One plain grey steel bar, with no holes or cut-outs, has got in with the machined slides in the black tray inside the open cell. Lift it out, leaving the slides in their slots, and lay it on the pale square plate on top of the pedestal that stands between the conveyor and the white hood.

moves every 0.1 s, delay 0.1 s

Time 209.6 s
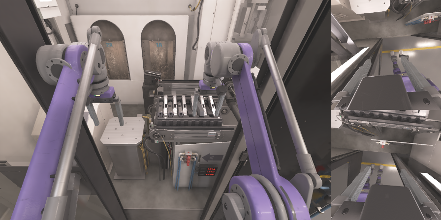C538 R541602369500600500600500499080e543577276 L449598350500600500600500499080e455566254

hold
R500501500e500495496 L500498500
R500502500e500486491 L500493501e500493500
Re500476486 L500489501e500487499
Re501472485 L500487502e501482496
R500500501e500473487 L500488502500500500500e501481495
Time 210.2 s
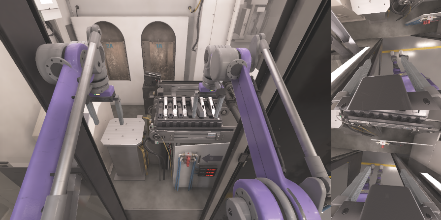C538 R541605369500600500600500499080e543575273 L449597351500600500600500499080e455567254

R500500500e500478491 L500491500e501484495
R500500500e500486495 L500495498e500490496
R500500499
L500501498
hold
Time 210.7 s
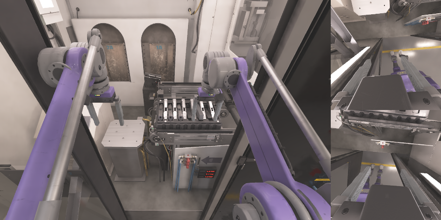C538 R541610369500600500600500499080e543569268 L449598350500600500600500499080e455564252

hold
hold
R501504510502500500500
R503509518505500499493
R505513527508500499500
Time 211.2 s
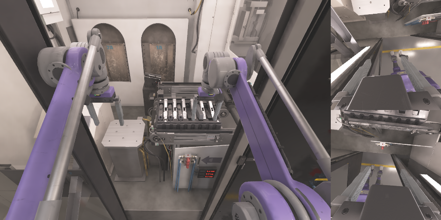C538 R542611373501600504600499499080e543570270 L449598351500600500600500499080e455564252

R506517536510500498487
R507520544512500498500
R508522549514500498495
R509522550514500498500
R509522549514500498494
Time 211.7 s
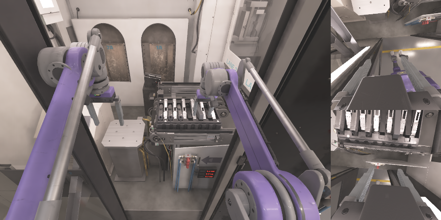C538 R545621394504597523600497499062e544573276 L449598351500600500600500499080e455564252

R509522549515500498500
R509522550515500498494
R508521550514500497500
R508521549514500497496
R507519543513500498500
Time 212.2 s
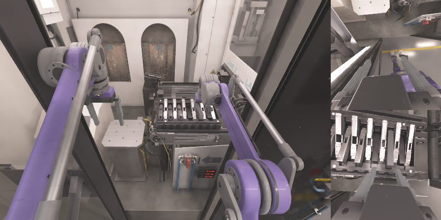C538 R550634424508586550600492498046e544582289 L449598351500600500600500499080e455564252

R506515536511500499500
R505511526508500499500
R503507517505500499500
R501503508
R500501502501500500503
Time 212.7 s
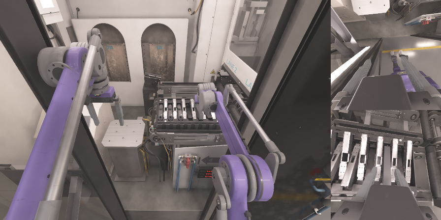C538 R552640437509579561600491496046e545588295 L449598351500600500600500499080e455564252

R500500500
R500500500500500500496
hold
hold
R501506504
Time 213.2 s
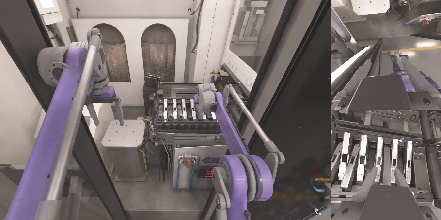C538 R552640437509579561600491496044e545588295 L449598351500600500600500499080e455564252

R503513509
R504518512
R504520513
R503519512
R502515510
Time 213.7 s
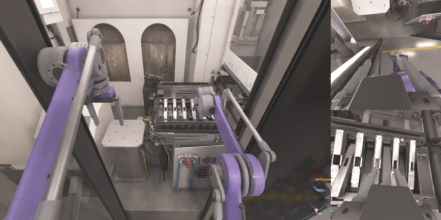C538 R554648443509579561600491497044e545593300 L449598351500600500600500499080e455564252

R501512507
R501510505
R501506503
hold
hold
